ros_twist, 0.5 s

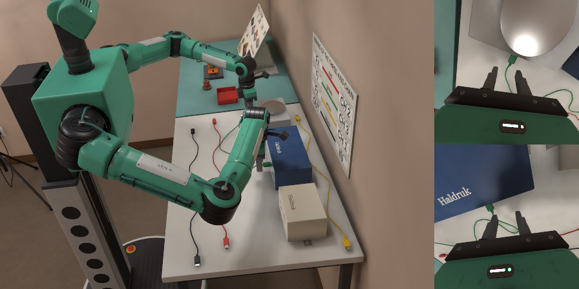R 570 -8 82, 1 8 -100, -17 -98 -8, 40. L 572 368 81, 0 1 -100, 20 -98 -1, 40. Base. Camera 472 -1113 983, -3 81 -58, 99 -4 -12

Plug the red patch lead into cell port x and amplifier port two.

right_twist: {linear: {x: -0.073, y: -0.130, z: -0.007}, angular: {x: -0.03, y: 0.04, z: -0.68}}
right_gripper: {position: 0.043}
left_twist: {linear: {x: -0.078, y: 0.028, z: 0.000}, angular: {x: 0.00, y: -0.01, z: 0.67}}
left_gripper: {position: 0.043}
cmd_vel: {linear: {x: 0.000, y: 0.000}, angular: {z: 0.000}}
